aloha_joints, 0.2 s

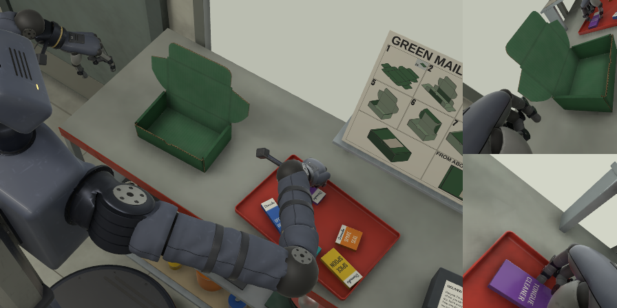R joints 56 66 -82 98 40 -43 58, 551 -364 19, 0 0 -100, 100 -7 0, 21, tips 15 21 124, 15 70 125, 6 44 68, -9 40 60, -21 40 54. L joints 35 80 -45 127 80 -40 -3, 445 242 170, 12 -12 -99, -69 70 -17, 41, tips 15 -9 125, 15 -85 125, 6 -44 74, -10 -40 66, -21 -39 59. Torso joints 735. Base. Camera -230 -676 1370, 46 32 -83, 58 -81 1
[0.611, 1.397, -0.792, 2.209, 1.392, -0.705, -0.052, 0.43, 0.015, -0.009, 0.125, 0.015, -0.085, 0.125, 0.006, -0.044, 0.074, -0.010, -0.040, 0.066, -0.021, -0.039, 0.059, 0.971, 1.150, -1.431, 1.707, 0.691, -0.755, 1.005, 0.22, 0.015, 0.021, 0.124, 0.015, 0.070, 0.125, 0.006, 0.044, 0.068, -0.009, 0.040, 0.060, -0.021, 0.040, 0.054, 0.735, 0.000, 0.000, 0.000]

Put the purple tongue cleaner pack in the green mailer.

[0.611, 1.397, -0.792, 2.209, 1.392, -0.704, -0.052, 0.43, 0.015, -0.008, 0.125, 0.015, -0.086, 0.125, 0.006, -0.043, 0.074, -0.010, -0.040, 0.066, -0.021, -0.039, 0.060, 0.973, 1.153, -1.429, 1.714, 0.693, -0.760, 1.005, 0.07, 0.016, 0.035, 0.121, 0.017, 0.057, 0.122, 0.006, 0.044, 0.065, -0.010, 0.040, 0.058, -0.021, 0.040, 0.053, 0.735, 0.000, 0.000, 0.000]
